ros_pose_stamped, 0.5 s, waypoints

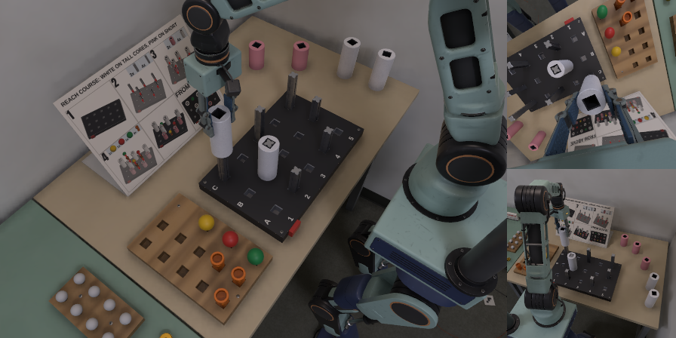R 494 143 261, 0 0 -100, 16 99 0, 50. Camera 84 574 929, 33 -46 -82, -80 -59 0
pose: {position: {x: 0.4941, y: 0.1434, z: 0.2609}, orientation: {x: 0.081, y: 0.997, z: -0.002, w: 0.002}}
gripper: {position: 0.0501}

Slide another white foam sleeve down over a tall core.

pose: {position: {x: 0.4941, y: 0.1434, z: 0.2085}, orientation: {x: 0.081, y: 0.997, z: -0.001, w: 0.002}}
gripper: {position: 0.0404}
